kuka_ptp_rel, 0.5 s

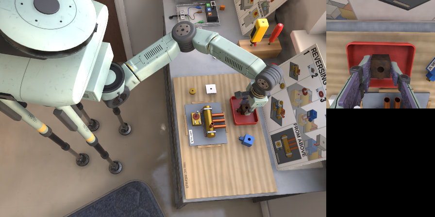R joints -49 104 80 83 77 101 129, 785 57 60, 0 0 -100, 25 -97 0, 36. Torso joints 559. Base. Camera 510 -438 1053, -7 39 -92, 98 17 0

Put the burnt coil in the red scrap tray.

PTP_REL {A1 -0.01, A2 -0.31, A3 0.27, A4 0.14, A5 0.26, A6 -0.32, A7 -0.01}
GRIP(29.2)
